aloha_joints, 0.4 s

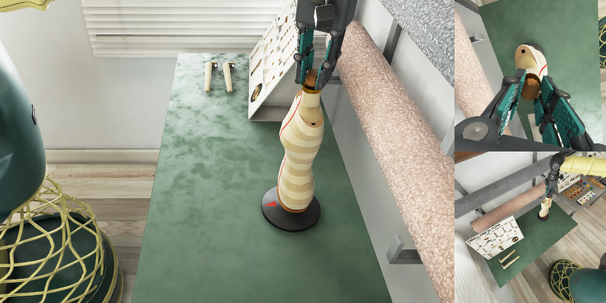R joints 157 39 23 85 137 86 158, 731 -438 366, 0 0 -100, -60 80 0, 25. Torso joints 405. Base. Camera 373 -929 698, 28 70 -66, 93 -36 1
[2.749, 0.682, 0.410, 1.491, 2.383, 1.506, 2.753, 0.22, 0.405, 0.000, 0.000, 0.000]

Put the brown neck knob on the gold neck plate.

[2.748, 0.682, 0.410, 1.488, 2.384, 1.508, 2.753, 0.35, 0.405, 0.000, 0.000, 0.000]
